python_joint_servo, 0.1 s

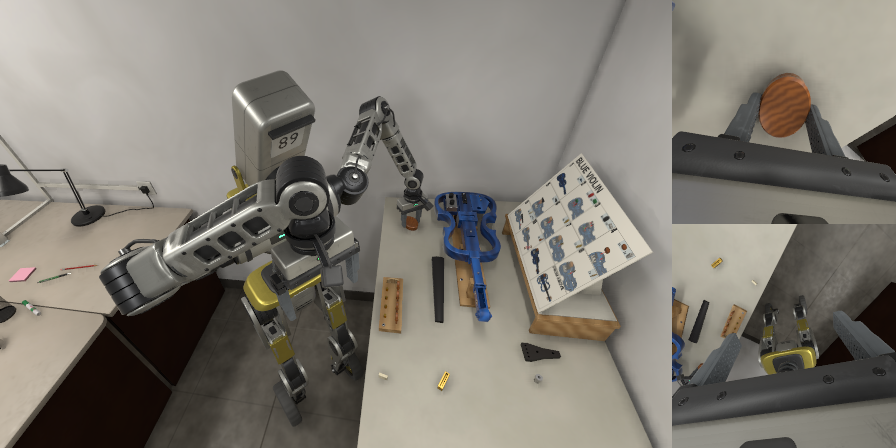R joints 130 18 -87 73 -55 114 -116, 397 -73 495, 0 0 -100, 0 -100 0, 110. L joints 57 133 -124 110 99 -28 -49, -14 550 19, 0 0 -100, -24 -97 0, 53. Torso joints 482. Base. Camera 704 -205 931, -65 37 -66, 56 83 -9
right.servo_j([2.277, 0.321, -1.513, 1.283, -0.964, 1.996, -2.025])
right.gripper.move(0.110)
left.servo_j([0.996, 2.320, -2.169, 1.922, 1.719, -0.490, -0.859])
left.gripper.move(0.053)
torso.move(0.482)
base.move(0.000, 0.000, 0.000)

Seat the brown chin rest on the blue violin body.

right.servo_j([2.277, 0.323, -1.513, 1.284, -0.964, 1.996, -2.025])
left.servo_j([0.965, 2.380, -2.103, 1.959, 1.752, -0.540, -0.892])
left.gripper.move(0.043)
